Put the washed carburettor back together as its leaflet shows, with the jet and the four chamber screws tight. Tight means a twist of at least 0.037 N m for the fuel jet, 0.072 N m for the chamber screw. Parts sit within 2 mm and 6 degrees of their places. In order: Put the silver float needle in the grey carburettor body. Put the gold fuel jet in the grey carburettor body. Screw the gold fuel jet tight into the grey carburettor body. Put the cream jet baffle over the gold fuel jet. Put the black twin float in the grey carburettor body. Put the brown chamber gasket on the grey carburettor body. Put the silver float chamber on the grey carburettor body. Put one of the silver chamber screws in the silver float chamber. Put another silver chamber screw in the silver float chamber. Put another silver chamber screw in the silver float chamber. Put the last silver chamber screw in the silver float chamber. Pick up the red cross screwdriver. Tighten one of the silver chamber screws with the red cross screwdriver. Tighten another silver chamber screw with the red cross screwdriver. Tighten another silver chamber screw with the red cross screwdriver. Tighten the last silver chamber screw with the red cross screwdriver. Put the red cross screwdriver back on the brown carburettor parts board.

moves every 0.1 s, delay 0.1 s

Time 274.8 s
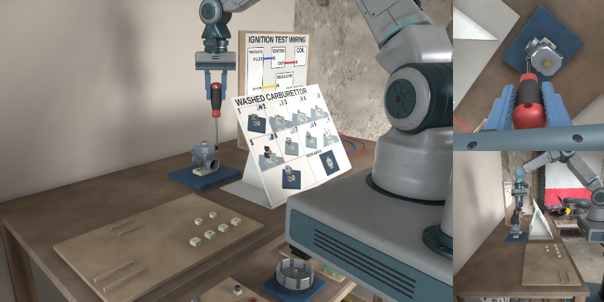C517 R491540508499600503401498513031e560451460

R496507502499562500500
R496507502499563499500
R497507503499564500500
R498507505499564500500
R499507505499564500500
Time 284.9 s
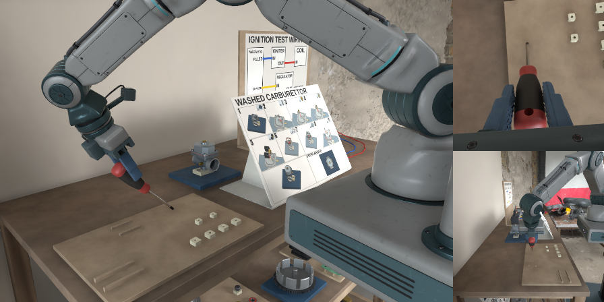C517 R448570431533589533571500429032e502473395

R489520489492500509500
R489522490492500509500
R491522491492500508500
R492521493492500508500
R493520494492500508500
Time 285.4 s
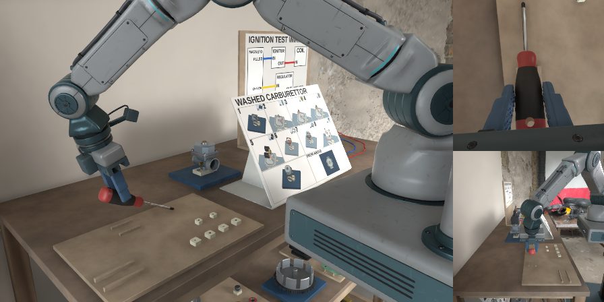C517 R442581426520596520571500429032e501474399

R493519494493500507500
R494521494493500507500
R495523494493500508500
R496521496493500507500
R497518497494500506500
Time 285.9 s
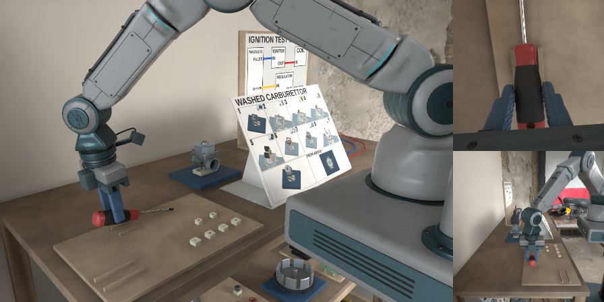C517 R439590423509599509571500429032e500476403

R496515498494500506500
R497512498495500505500
R499509499
hold
hold
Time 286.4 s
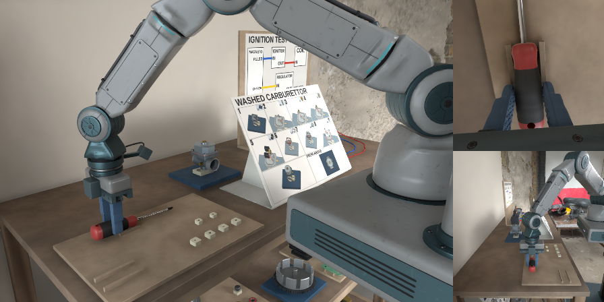C517 R438596422500600501571500429032e500477409

hold
R500500500
hold
hold
hold
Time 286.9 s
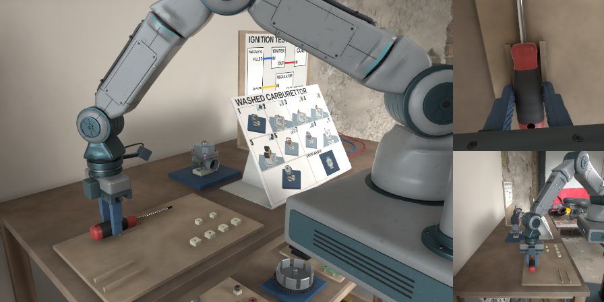C517 R438596422501600501571500429032e500477409

R500500500500500500515
R500500500500500500512
hold
R501496501
R501491501
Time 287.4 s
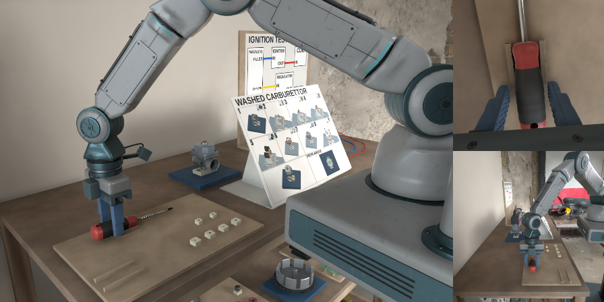C517 R438596422501600501571500429044e500476409

R503476501
R505461501
R510451500
R516450498
R520452497
